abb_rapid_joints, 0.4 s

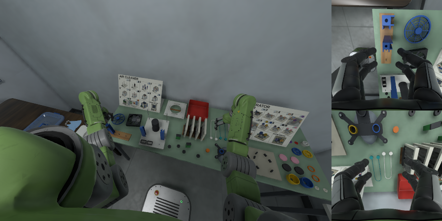R joints 6 14 40 56 125 141 30, 578 -246 210, 0 0 -100, 0 100 0, 78, tips 18 -47 146, 18 47 147, -18 47 147, -18 -47 147. L joints 46 3 69 22 142 115 -84, 418 550 175, 0 0 -100, 100 1 0, 46, tips 18 31 147, 18 -31 146, -18 -31 147, -18 31 147. Torso joints 841. Base. Head 16 52. Camera 107 22 882, 59 17 -79, 27 -96 0
T_ROB_R: MoveAbsJ [5.6,14.3,39.6,55.5,125.3,141.0,29.6], vmax, fine, tool0;
T_ROB_R: g_MoveTo 78.0;
T_ROB_R: Set_thumb [18.4,-47.4,146.3];
T_ROB_R: Set_index [18.4,46.6,146.9];
T_ROB_R: Set_middle [-18.4,46.6,146.9];
T_ROB_R: Set_ring [-18.4,-46.7,146.8];
T_ROB_L: MoveAbsJ [46.4,2.8,69.0,22.4,141.7,115.5,-84.2], vmax, fine, tool0;
T_ROB_L: g_MoveTo 46.4;
T_ROB_L: Set_thumb [18.4,31.1,147.0];
T_ROB_L: Set_index [18.4,-31.2,146.4];
T_ROB_L: Set_middle [-18.4,-30.6,146.7];
T_ROB_L: Set_ring [-18.4,30.6,146.6];
Set_torso [841.4];
Set_base [0.0,0.0,0.0];
Set_head [15.9,51.6];

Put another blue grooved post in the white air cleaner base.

T_ROB_R: g_MoveTo 78.3;
T_ROB_R: Set_index [18.4,47.0,146.4];
T_ROB_R: Set_middle [-18.4,47.0,146.4];
T_ROB_R: Set_ring [-18.4,-47.1,146.4];
T_ROB_L: MoveAbsJ [46.3,3.7,64.7,23.0,143.8,111.6,-82.1], vmax, fine, tool0;
T_ROB_L: g_MoveTo 46.1;
T_ROB_L: Set_thumb [18.2,31.6,147.2];
T_ROB_L: Set_index [18.4,-30.9,146.4];
T_ROB_L: Set_middle [-18.4,-30.8,146.9];
T_ROB_L: Set_ring [-18.4,30.9,146.6];
Set_base [0.0,0.1,0.0];
Set_head [15.7,51.6];
